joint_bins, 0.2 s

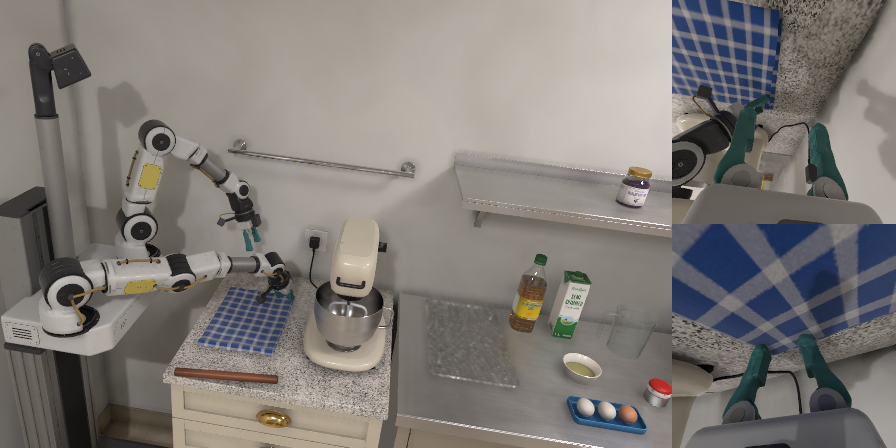R joints -41 92 23 15 -7 48 -33, 503 321 23, 15 47 -87, -95 30 0, 31. L joints 39 8 0 126 22 35 -61, 371 378 177, 31 -3 -95, 9 100 0, 59. Torso joints 740. Camera 766 -1158 1005, -7 90 -42, 99 12 10

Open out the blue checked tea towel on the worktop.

128 129 128 128 128 127 128 110 128 128 128 128 128 128 128 209 128
